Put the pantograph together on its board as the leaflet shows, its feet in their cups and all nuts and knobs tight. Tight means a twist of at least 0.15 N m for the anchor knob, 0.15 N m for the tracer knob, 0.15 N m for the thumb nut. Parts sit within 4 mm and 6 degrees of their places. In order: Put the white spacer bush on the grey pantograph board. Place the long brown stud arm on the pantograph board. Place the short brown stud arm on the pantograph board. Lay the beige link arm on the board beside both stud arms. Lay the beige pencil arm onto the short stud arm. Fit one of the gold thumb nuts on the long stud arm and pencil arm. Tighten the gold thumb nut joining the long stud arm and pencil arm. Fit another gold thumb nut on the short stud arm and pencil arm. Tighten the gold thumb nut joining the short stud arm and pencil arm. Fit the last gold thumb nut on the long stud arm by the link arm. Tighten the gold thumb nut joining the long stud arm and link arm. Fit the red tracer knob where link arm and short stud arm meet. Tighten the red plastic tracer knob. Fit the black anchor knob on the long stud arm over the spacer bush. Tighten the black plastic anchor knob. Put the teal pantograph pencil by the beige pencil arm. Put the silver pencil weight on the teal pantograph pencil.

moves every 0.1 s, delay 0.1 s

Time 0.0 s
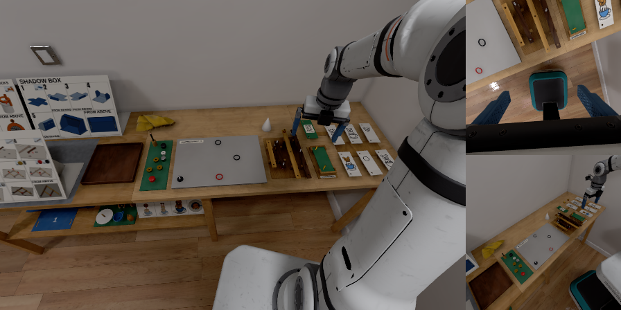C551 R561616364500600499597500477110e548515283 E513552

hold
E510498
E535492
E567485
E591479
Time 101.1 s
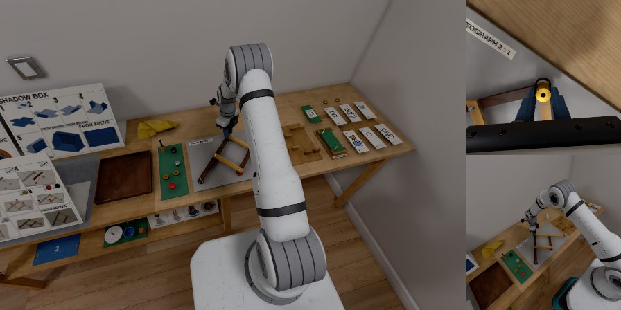C552 R493686424501600500558499581024e508563361 E486553

hold
R500501500
R500501500
R500502500
R500500500
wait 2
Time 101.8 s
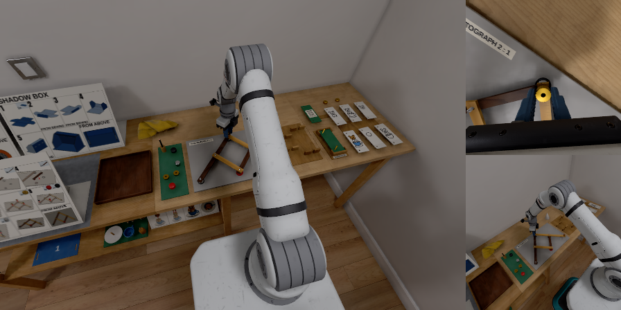C552 R493687425501600500558499581024e508564361 E486553

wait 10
R500500500500502501500
R500500500500508501500
R500500500500514500500
R499500500500516500500
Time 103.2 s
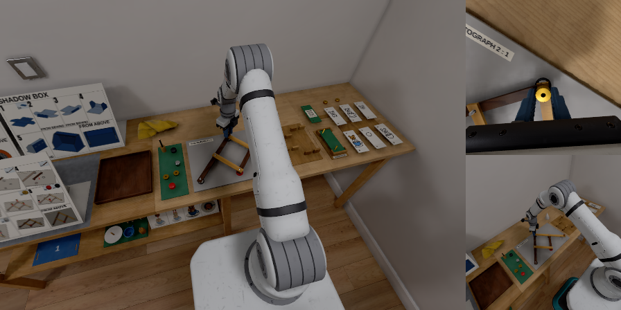C552 R493687425500600500564500577024e508564361 E486553

R499500500500516500500
R500500500500516500500
R500500500500515500500
R500500500500515500500
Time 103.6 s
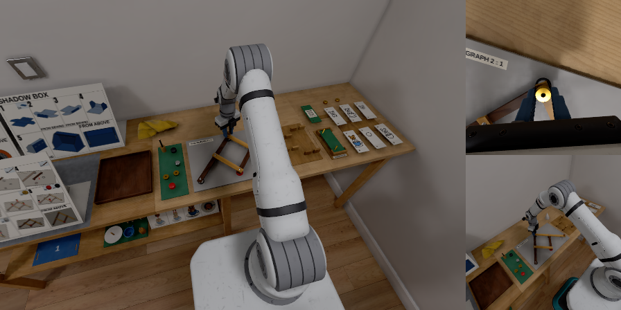C552 R493687425501600500580499559024e508564361 E486553

R500500500500516501500
R500500500500516501500
R500500500500515500500
R500500500500515500500
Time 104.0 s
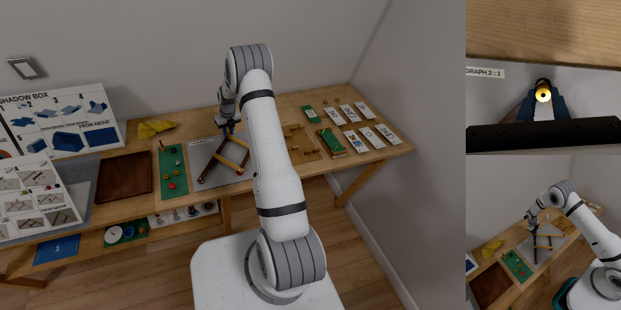C552 R493687425500600500592500539024e508564361 E486553

R500500500500516500500
R500500500500516500500
R500500500500515500500
R500500500500515500500
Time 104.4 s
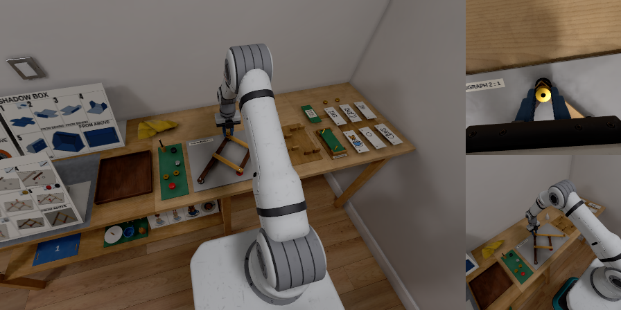C552 R493687425501600500599499517024e508564361 E486553

R500500500500516500500
R500500500500516500500
R500500500500513500500
R500500500500507500500
